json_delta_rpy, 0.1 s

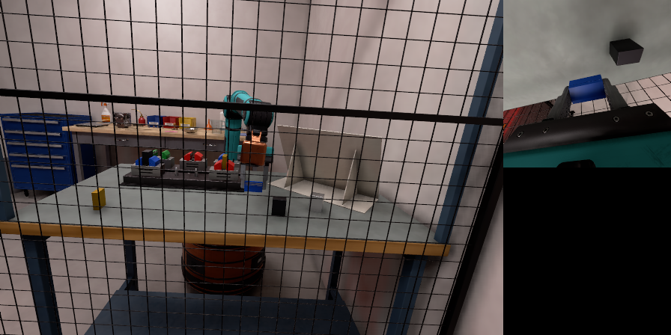R 858 -9 101, 29 -7 -96, 23 97 0, 56. Base. Camera 1563 -170 346, -95 20 -25, 19 98 6

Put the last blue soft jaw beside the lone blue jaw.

{"arm": {"position": {"x": -20.4, "y": -1.0, "z": 6.8}, "rotation": {"roll": -0.1, "pitch": -0.1, "yaw": -4.0}, "grip": 0.42}}
